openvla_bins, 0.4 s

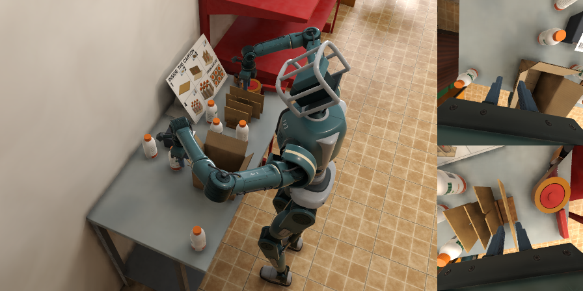R 146 -309 2050, 1 64 77, 42 -70 57, 24. L -139 60 1596, 1 63 78, 39 -72 58, 33. Base. Camera 2432, -1 -63 -78

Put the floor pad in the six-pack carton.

129 143 146 127 127 128 56 128 128 128 128 128 128 76 128 128 128
